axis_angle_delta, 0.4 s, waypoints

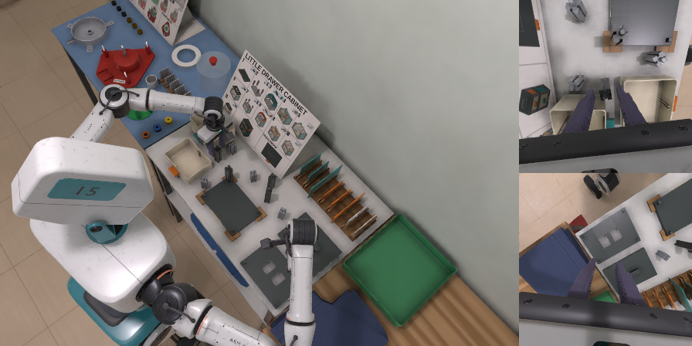R 356 -380 244, 0 0 -100, 77 64 0, 40. L 552 106 89, 0 0 -100, -100 3 0, 44. Base. Camera 30 -464 1402, 37 26 -89, 65 -76 5

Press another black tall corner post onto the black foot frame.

right rotation: -1.00 -0.03 -0.01 0.1
left position: 0.0 0.0 -1.9; rotation: -0.02 -1.00 -0.01 0.1
base: 0.0 0.0 0.0
